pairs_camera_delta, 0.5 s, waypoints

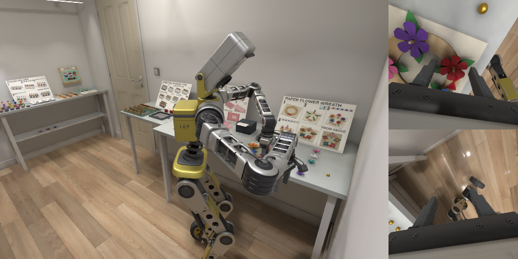R 363 232 870, 4 91 40, -79 28 -55, 66. L 412 145 1206, 4 91 40, -55 36 -76, 66. Base. Camera 672, -4 -91 -40

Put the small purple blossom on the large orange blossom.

R: position x=+0 y=+0 z=+0 | L: position x=+45 y=-2 z=-58 rotation rx=-0.1 ry=-0.4 rz=-0.3 grip=-14 | base forward=+0 left=+0 turn_left=+0.0
